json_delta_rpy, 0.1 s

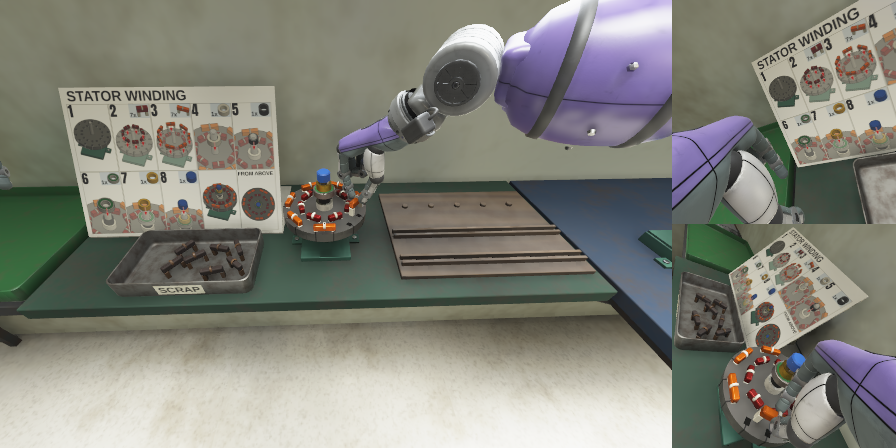R 561 -56 138, 2 2 -100, 66 75 3, 0, tips 15 36 124, 17 57 125, 6 45 63, -10 43 55. L 495 418 204, 0 0 -100, -91 -42 0, 21, tips 15 -22 124, 15 -71 125, 6 -43 74, -10 -40 66. Base. Head -3 41. Camera 202 -3 385, 75 -3 -66, -4 -100 0

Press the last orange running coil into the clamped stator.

{"right": {"position": {"x": -0.8, "y": 1.3, "z": -3.3}}}
